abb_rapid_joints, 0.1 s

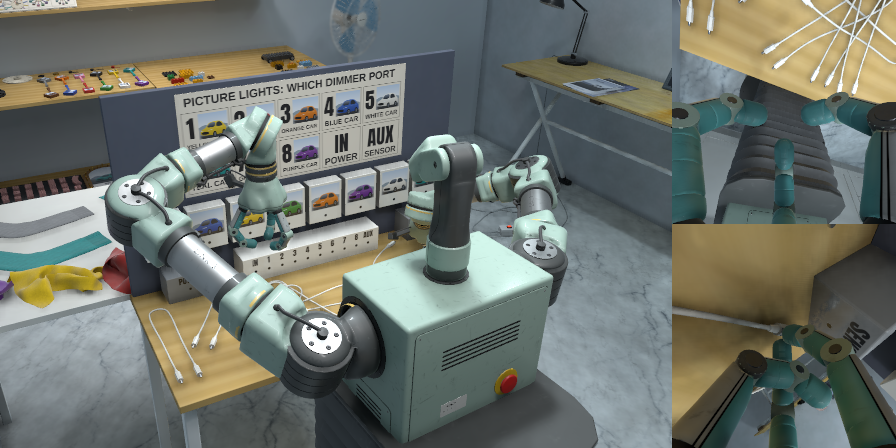R joints 97 49 -122 90 -154 79 -97, 626 -460 24, 47 -48 -74, 52 -54 67, 14, tips 0 28 101, 7 3 149, -8 3 149. L joints 114 29 -88 103 -108 122 -7, 441 108 260, 0 0 -100, 76 -65 0, 32, tips 0 24 133, 21 -12 133, -21 -12 132. Torso joints 281. Base. Camera -626 583 924, 76 -45 -47, -51 -86 0
T_ROB_R: MoveAbsJ [97.5,49.5,-122.2,90.4,-153.8,78.8,-97.4], vmax, fine, tool0;
T_ROB_R: g_MoveTo 13.6;
T_ROB_R: Set_thumb [0.0,28.0,101.1];
T_ROB_R: Set_index [7.3,2.8,148.6];
T_ROB_R: Set_middle [-8.1,2.6,148.9];
T_ROB_L: MoveAbsJ [114.2,28.9,-87.5,102.8,-108.4,122.5,-6.8], vmax, fine, tool0;
T_ROB_L: g_MoveTo 32.4;
T_ROB_L: Set_thumb [0.0,24.2,132.6];
T_ROB_L: Set_index [20.6,-11.9,132.5];
T_ROB_L: Set_middle [-21.5,-12.1,132.4];
Set_torso [281.4];
Set_base [0.0,0.0,0.0];

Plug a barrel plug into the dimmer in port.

T_ROB_R: g_MoveTo 12.1;
T_ROB_R: Set_thumb [0.0,27.3,98.8];
T_ROB_R: Set_index [6.6,2.7,148.4];
T_ROB_R: Set_middle [-7.4,2.5,148.6];
T_ROB_L: MoveAbsJ [112.1,30.0,-86.8,104.6,-110.0,122.4,4.7], vmax, fine, tool0;
T_ROB_L: g_MoveTo 32.7;
T_ROB_L: Set_thumb [0.0,23.8,132.7];
T_ROB_L: Set_index [20.7,-12.1,132.4];
T_ROB_L: Set_middle [-21.0,-11.7,132.4];
